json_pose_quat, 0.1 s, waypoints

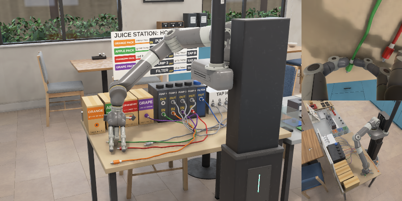R 395 492 805, -3 12 -99, -100 8 4, 9, tips 0 -19 157, 30 122 160, 0 13 159, -30 121 160. Base. Camera -1181 764 1508, 92 -28 -29, -30 -96 -2
{"arm": {"position": [0.395, 0.492, 0.805], "rotation": [0.028, -0.676, 0.734, 0.056], "gripper": 0.009, "thumb": [0.000, -0.019, 0.157], "index": [0.030, 0.122, 0.160], "middle": [0.000, 0.013, 0.159], "ring": [-0.030, 0.121, 0.160]}, "base": [0.000, 0.000, 0.000]}

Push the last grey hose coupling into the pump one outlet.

{"arm": {"gripper": 0.000, "thumb": [0.000, -0.011, 0.154], "index": [0.030, 0.110, 0.169], "middle": [0.000, 0.000, 0.153], "ring": [-0.030, 0.111, 0.168]}}
